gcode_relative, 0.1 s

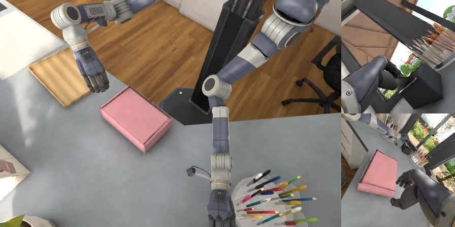R 559 -188 921, 1 8 -100, 23 97 8, 45, tips 15 17 125, 21 77 126, 4 77 126, -13 77 122, -28 79 109. L 680 445 861, 67 57 -48, -54 -8 -84, 0, tips 15 -39 124, 21 -50 125, 4 -50 125, -12 -47 121, -27 -49 109. Base. Camera 807 282 1554, -45 -26 -86, -65 75 11

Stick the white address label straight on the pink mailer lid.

T1 G91 G1 X0.0 Y0.0 Z0.0 A0.0 B0.0 C0.0 S44.6
T2 G91 G1 X-1.4 Y-1.3 Z6.6
